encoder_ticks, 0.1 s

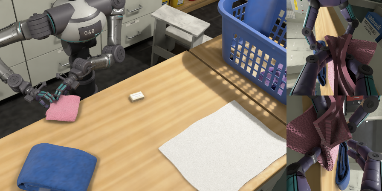R joints 116 127 36 128 -14 -11 -111, 277 -289 27, 90 40 -17, 16 7 98, 36, tips 0 -24 96, 8 23 97, -8 23 97. L joints 31 -16 114 89 -164 -41 10, 268 -258 34, 34 -90 -29, -14 26 -96, 5, tips 0 12 97, 8 -3 99, -8 -6 98. Torso joints 300. Camera 1234 -649 1076, -53 46 -71, 61 79 5
3373,3488,2456,3507,1891,1919,780,36,0,-24,96,8,23,97,-8,23,97,2401,1871,3349,3062,180,1578,2162,5,0,12,97,8,-3,99,-8,-6,98,300

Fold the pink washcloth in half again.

3342,3514,2483,3508,1886,1888,779,36,0,-24,96,8,23,97,-8,23,97,2401,1871,3349,3063,181,1579,2162,0,0,-8,87,8,14,89,-8,10,90,300
